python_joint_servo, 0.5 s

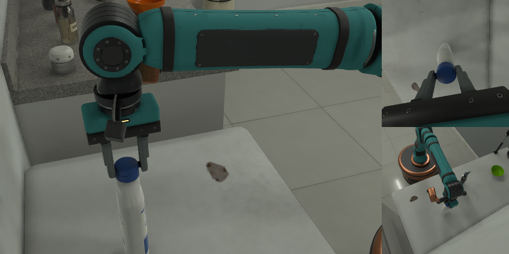R joints 8 29 57 0 94 82, 929 -117 994, 0 0 -100, 100 1 0, 43. Camera 986 424 1459, -24 -77 -59, -95 30 0
arm.servo_j([0.135, 0.507, 0.989, 0.004, 1.643, 1.426])
arm.gripper.move(0.043)

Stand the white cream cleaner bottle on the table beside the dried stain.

arm.servo_j([0.153, 0.464, 1.051, 0.004, 1.615, 1.355])
arm.gripper.move(0.033)
